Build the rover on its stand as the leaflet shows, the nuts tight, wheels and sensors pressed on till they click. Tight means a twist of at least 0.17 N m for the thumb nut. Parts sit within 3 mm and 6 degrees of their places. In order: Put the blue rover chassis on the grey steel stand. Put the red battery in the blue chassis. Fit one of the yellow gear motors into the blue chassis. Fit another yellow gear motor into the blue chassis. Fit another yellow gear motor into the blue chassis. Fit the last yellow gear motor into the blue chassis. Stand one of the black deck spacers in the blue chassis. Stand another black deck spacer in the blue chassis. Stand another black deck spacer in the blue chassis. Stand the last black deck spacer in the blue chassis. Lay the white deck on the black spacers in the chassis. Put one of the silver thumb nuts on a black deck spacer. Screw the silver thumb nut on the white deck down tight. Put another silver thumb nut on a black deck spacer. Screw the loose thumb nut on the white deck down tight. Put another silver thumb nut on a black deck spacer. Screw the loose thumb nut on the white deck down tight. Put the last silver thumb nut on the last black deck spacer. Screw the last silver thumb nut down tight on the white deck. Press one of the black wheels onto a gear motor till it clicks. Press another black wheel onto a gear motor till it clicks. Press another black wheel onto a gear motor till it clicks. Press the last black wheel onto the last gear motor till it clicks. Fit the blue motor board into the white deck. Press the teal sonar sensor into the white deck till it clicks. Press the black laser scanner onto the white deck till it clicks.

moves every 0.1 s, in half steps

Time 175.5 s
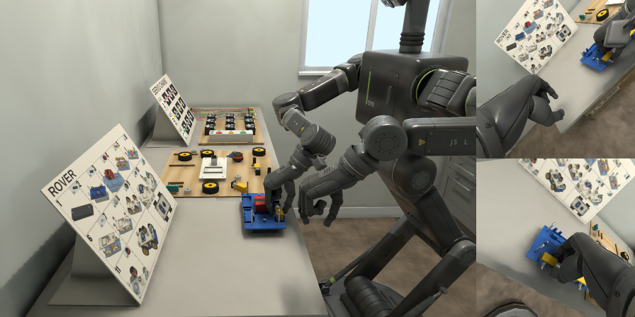C522 R527622465502600499400502496010t515529624i515563626m507545563r490543556l478542551e543570546 L541596410500600500597500477015t515474624i515431626m507457574r490460566l479461560e640539388

Ri500505500m500501504r500499502l501497503
Rt500498500m500500505r500498506l500499504
R500490503t500499500i500501499m499498507r500499504l500499503
R500464503500502500500t500494500i500506499l500500505
R494440512500506500500t500488500i500512500m500499504r500498503
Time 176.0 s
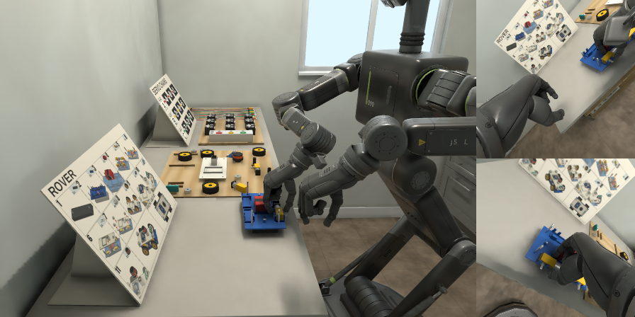C522 R527620465502600499400502497018t515524624i515570625m506544571r490541561l478539555e542569546 L541596410500600500597500477015t515474624i515431626m507457574r490460566l479461560e640539388

R479428541500518500500t500484500i500516500m500500502r500498503l501500504e475448517
R460436576500534500500t500483500i500517500m500500502r500499503e462426539
R445456606501546502500t500487500i500512500e463438556
R437480622503552500500i500507500r500501501e470466566
R432498628503556500500r500501501e474470571
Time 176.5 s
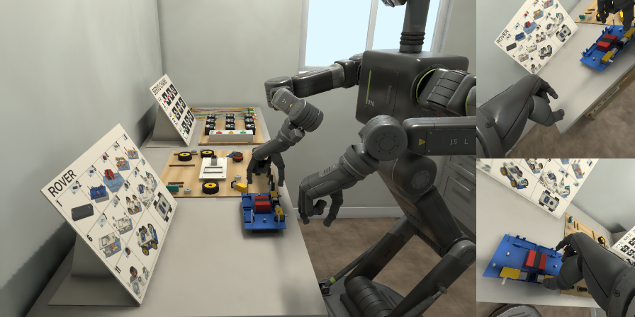C522 R517607483501600498403501525050t515502624i515592626m506543574r490539565l479539559e535557557 L541596410500600500597500477015t515474624i515431626m507457574r490460566l479461560e640539388

R434512627503556500500r500501501e478466570
R436526623503554500500e486484567
R443540612502550499500r500500501e494510560
R456556590502542499500e500528543
R471554558501528502500
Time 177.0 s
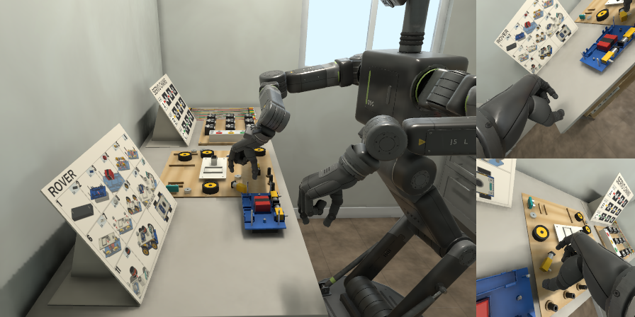C522 R502615511501600499423501564051t515501624i515592626m506543574r490540566l479539559e531556573 L541596410500600500597500477015t515474624i515431626m507457574r490460566l479461560e640539388

R486536528501514502500
hold
hold
hold
R502516503500502500500
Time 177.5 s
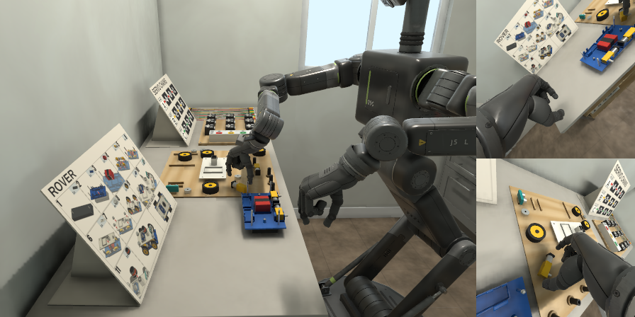C522 R500620515500600500427500569051t515501624i515592626m506543574r490540566l479539559e532559574 L541596410500600500597500477015t515474624i515431626m507457574r490460566l479461560e640539388

R501534504t500503500i500498500
R502540503t500505500i500496500
R502528503501500502500i500496500
R502516503t500505500i500496500
Rt500505500i500496500
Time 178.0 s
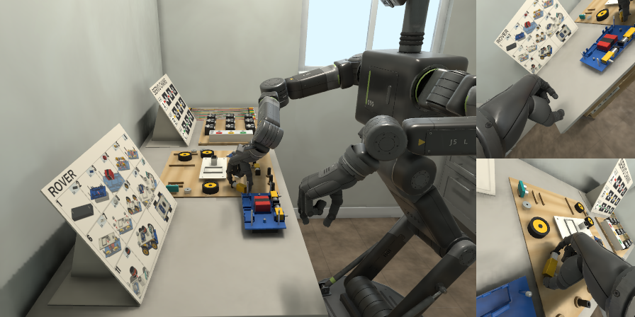C522 R501627515500600500428500570045t515506624i515588626m506543574r490540566l479539559e533563573 L541596410500600500597500477015t515474624i515431626m507457574r490460566l479461560e640539388

Ri500496500
R501498502t500504500i500496500
Rt500504500i500495500
Rt500501500i500499500
Rt500505500i500495500m500500499r500500499l500500499
R501496502t501510500i501490500m500500497r500500497l500500497
R501484502
R501472502t501510499i501490499m500500497r500500497l501500497
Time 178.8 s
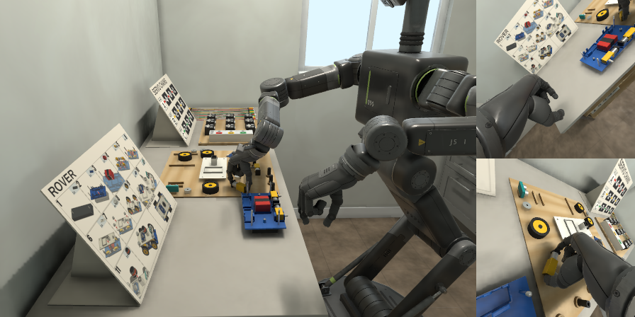C522 R500626515500600500428500570037t515511625i515583626m506543571r490540563l479539557e533563573 L541596410500600500597500477015t515474624i515431626m507457574r490460566l479461560e640539388

R501474502m500500497r500500497l501501498
Rm500500497r500500497l501501498
Rm500500497r500500497l500500498
hold
Rm500500497r500501497l500500498
R503484498491496502500 L499494511496492495500t500503500i500498499
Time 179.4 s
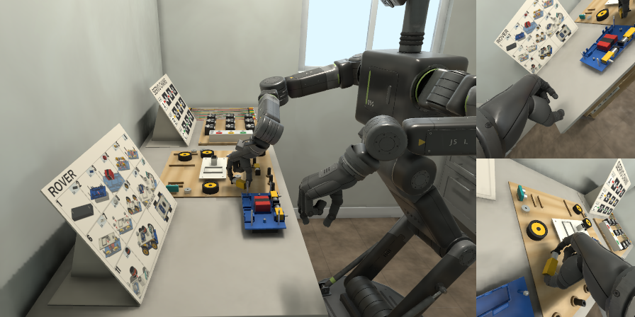C522 R500624515500600500428500570037t515511624i515583625m506544567r490540559l479540554e533561574 L541596410500600500597500477015t515474624i515431626m507457574r490460566l479461560e640539388

R505458491474486505500m500500497l500501498e494480545 L491486525490474487500
R508430481453478508500m500501498r499501499e494474578 L482476542486454478500
R509416473438470508500e500480598 L474470555482436471500
R510416467430466504500e509492604 L472470559482428466500
R510418464426462502500m500501499r500501499l500501499 L472470555484426462500
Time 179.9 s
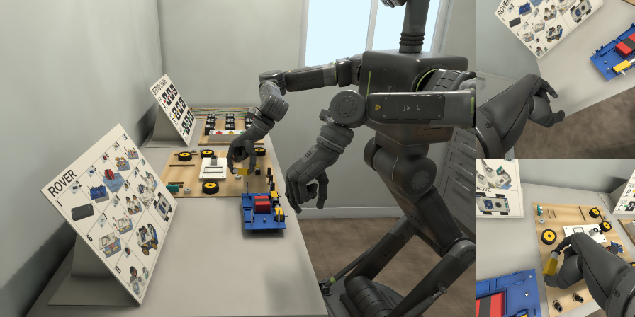C522 R502608508499592461416520550038t515511624i515583625m506544563r490541557l478541551e533557592 L537591419521597493596480518019t515477624i515429625m507457574r490460566l479461560e620528390

R511424461425462497500 L472474549491426459500
R509428460425462492500 L475478547498426458500
R508430458426464486500 L477478546502426460500
R507430457425464482500e523526543 L479480544507426460500
R507428454427462478500e516528521 L479480541512426460500
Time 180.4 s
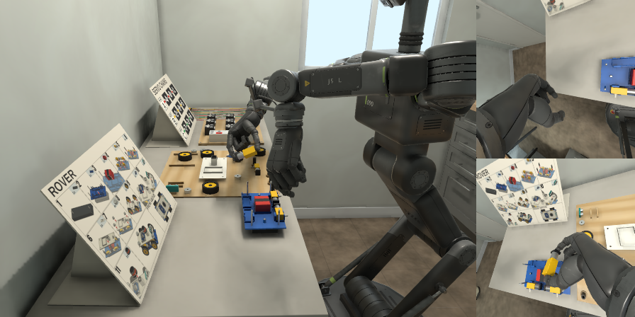C522 R505589495524551418410544501038t515511624i515583625m506545562r490542556l478542551e539563610 L532585431552584516555453569019t515477624i515429625m507457574r490460566l479461560e590519405

R507426450429464474500 L482482539518428464500
R507428447436468473500 L484482538521428469500e450514536
R508440448448474475500 L485482537525428470500e464520525
R509458463464482482500 L488482537530428474500e477522513
R507480482 L489484539533428477500e493528498
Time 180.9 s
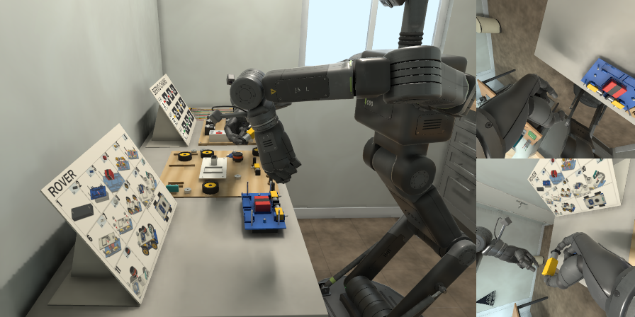C522 R507573484550504414424550458038t515511624i515583625m506545562r490542556l478542551e540573603 L527581442550563559497433574019t515477624i515429625m507457574r490460566l479461560e579522413

L491484540537428482500e511528481
L490482543537426486500e530528467
L491482545540426492500e546526455
L492484549540428497500e559524449
L490484553542426503500e572540442
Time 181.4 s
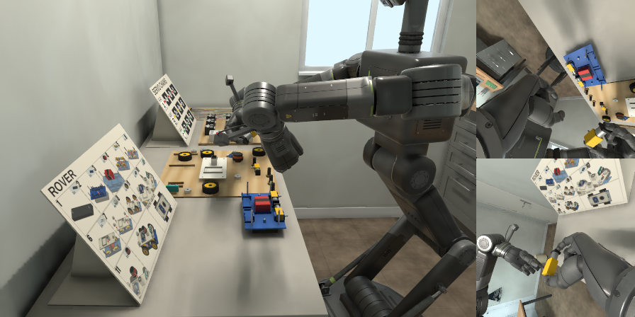C522 R508571483552500415426550455038t515511624i515583625m506545562r490542556l478542551e540574602 L522575455501530595450418527019t515477624i515429625m507457574r490460566l479461560e587528404

L488484560540426507500e580548443
L487484558536432510500e576540454
L487486555530442512500e561524468
L491492540520458513500
L497496522510478507500
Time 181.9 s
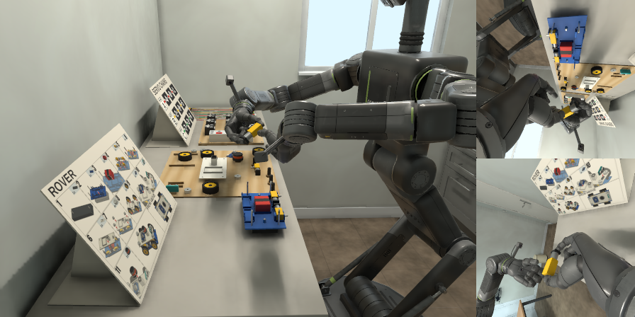C522 R508571482552500415426550455038t515511624i515583625m506545562r490542556l478542551e540574602 L517571467450502587455414476019t515477624i515429625m507457574r490460566l479461560e603536394

hold
hold
hold
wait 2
R502498503 L502496503
R504498502 L504496505
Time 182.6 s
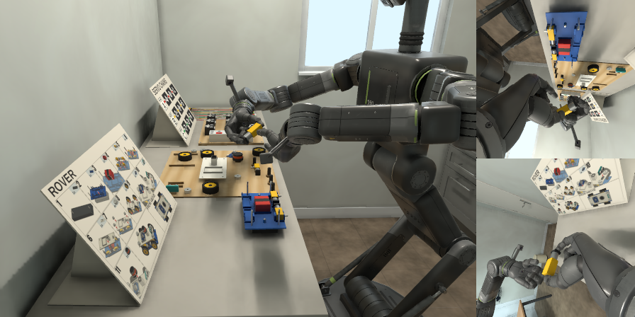C522 R508571483552500415426550455038t515511624i515583625m506545562r490542556l478542551e540574602 L517571468448500585457414474019t515477624i515429625m507457574r490460566l479461560e604537394

hold
hold
hold
L491496517498502501500
L480494533496502501500
L476494544
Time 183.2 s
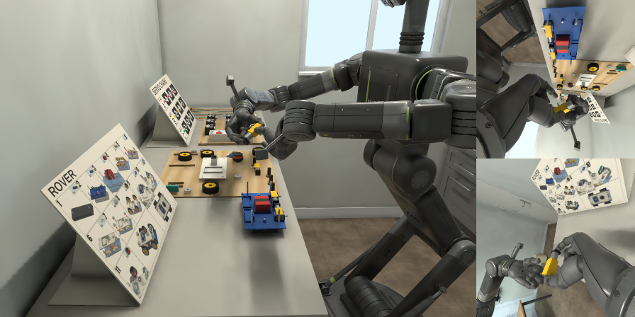C522 R508571482552500415426550455038t515511624i515583625m506545562r490542556l478542551e540574602 L514571472449501586457413475019t515477624i515429625m507457574r490460566l479461560e601536395

L476494541t500497500i500501500
L481496535t500495500i500504500
L488498527
L495498516t500496500i500504500
Lt500496500i500504500
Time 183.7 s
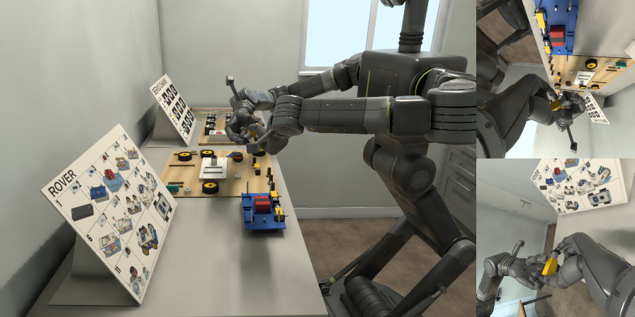C522 R508571482552500415426550455038t515511624i515583625m506545562r490542556l478542551e540574602 L510571479448502586457413476011t515471624i515434625m507457574r490460566l479461560e595536398

Li500504500
L501498502t500497500i500504500
Lt500496500i500504500
Li500504500
Lt500498499i500502499
Lt501494498i501506498m500500498r500500498l500500498
Lt501491497i501509497m500500497r500500497l500500497
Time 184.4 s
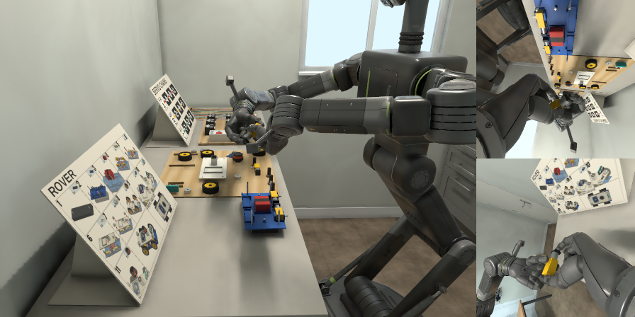C522 R508571483552500415426550455038t515511624i515583625m506545562r490542556l478542551e540574602 L510571479448501586457413476006t515468624i515438625m507457574r490460565l479461559e595536399

L501498502m500500497r500500497l501500497
L500498500t501491498m500500497r500500497l501500497
Lm500500497r500500497
Lm500500497r500500497l500500498
Lm500500497r500500497l500500498
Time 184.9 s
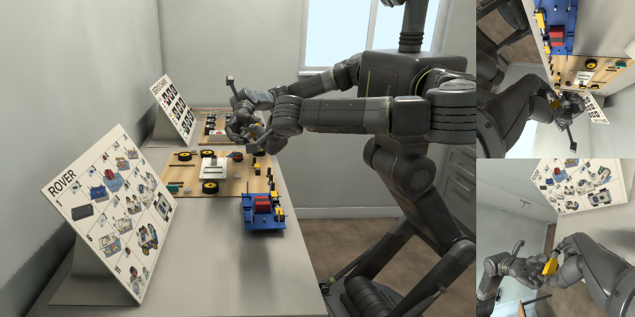C522 R508571482552500415426550455038t515511624i515583625m506545562r490542556l478542551e540574602 L510571478448501586457413476005t515468624i515438625m507456569r490460560l479461555e594536399

hold
Rt500505500i500495500 Lm500500497r500499498l500499498
R501498504t500499500i500499500
Ri500501500 Lm500500497r500499498l500499498
Rt500498500i500501500
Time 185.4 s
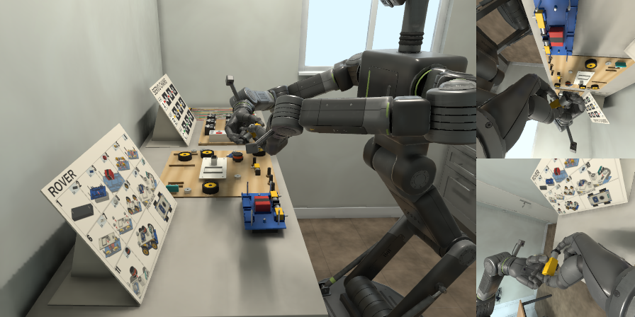C522 R508571483552500415426550455040t515510624i515585625m506545562r490542556l478542551e541574602 L510571478448502586457413476005t515468624i515438625m507456565r490459557l479460552e594536399

Rt500498500i500502500
Rt500497500i500502500 Lm499499499r499498499l500499499
Rt500493500i500506500m500499504r500500503l500499503
Ri500505500m500498507r500499504
Ri500503500m500498507r500497505l501498506
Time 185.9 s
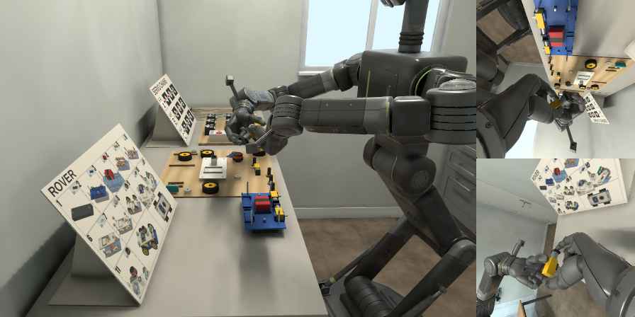C522 R508571483552500415426550455049t515504624i515591625m506544566r490542559l478541553e541574602 L510571478448502586457413476006t515468624i515438625m506455563r490458556l478458551e594536399

R500496507m500500506r500499505l500499503 L504496499
R488496527m500500505r500500504l500500503 L512496486
R477498548t500503500i500496500r500500504l501499504 L519498473497504500500
R475500562506500505500t500509500i500491500m500500502r500500503l501499503 L512504473489518496500
R487506571516500511500t500512500i500487500e503492523 L498510481480536490500e452482529
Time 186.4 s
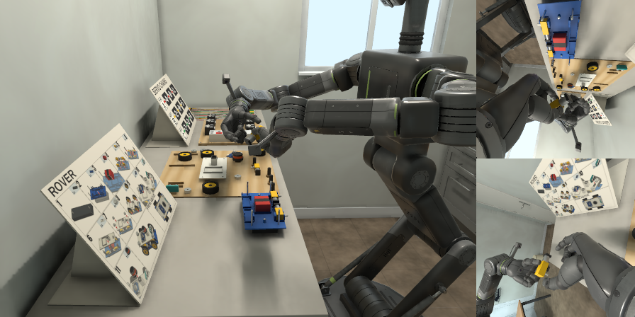C522 R504572490552502414425550456044t515506624i515587625m506543574r490540566l479539559e542574607 L513571474452504588455413480006t515468624i515438625m506455563r490458556l478458551e596536398

R503526586533498520500t500512500i500487500e512462564 L486522488469554489500e413476557
R517550601549500531500t500511500i500488500e516440583 L481532489461566489500e393478580
R526562609561500539500t500509500i500495500 L481538492457574493500e389484598
R532566604567498542500t500503500i500496500 L484534495455574497500e398486607
R531568600570498542500i500495499r500500499 L486534495454574503500e410488610
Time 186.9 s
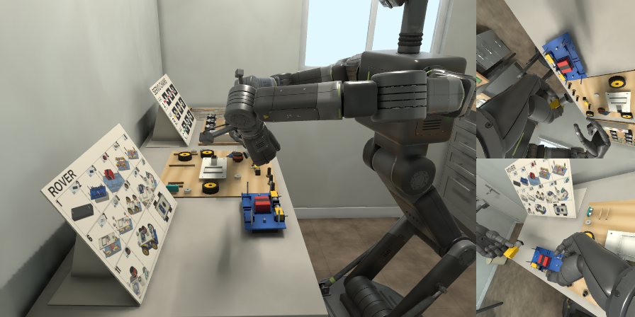C522 R508586514546549425413544476022t515521624i515573625m506543574r490540566l479539559e547562625 L510580471504536593453418533006t515467624i515438625m506455563r490458556l478458551e573531417

R531566592571498543500t501500500i500498500r500500501 L488534497455572510500e427488602
R531574590571498543500t500501500i500499500r500500501 L489536499457572516500e443488590
R532576587571498543500t500506499i500496499m500500499r500500499l500500499 L490534497459574519500e464488571
R530580588569498543500t500501500i499500500m500500501r500500499l501500500 L492532499461574525500e475480552
R532584584565498541500t500504500i500496500m500500499l500500499 L494536499464574528500e490478530
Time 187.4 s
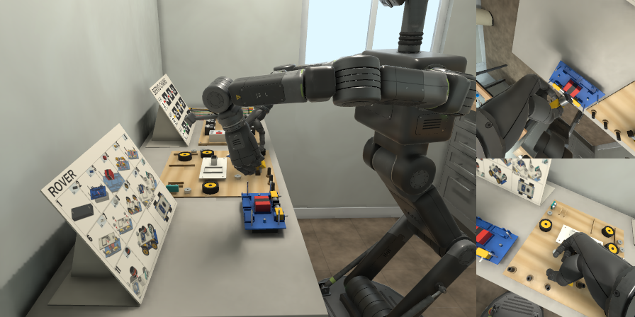C522 R514606539519594470402518494017t515524624i515568625m506543574r490540566l479539559e551556632 L509591468546568558498436576006t515468624i515438625m506455563r490458556l478458551e561528436

R528578572554500534500t500499501i500502501m500500501r500500501l500500501 L494534499468574534500e502472509
R522564551540500525500 L498536497472572536500e508474494
R514538527524500514500t500499500 L499536496478572540500e517472479
L502538496485572542500
L501538494491572545500
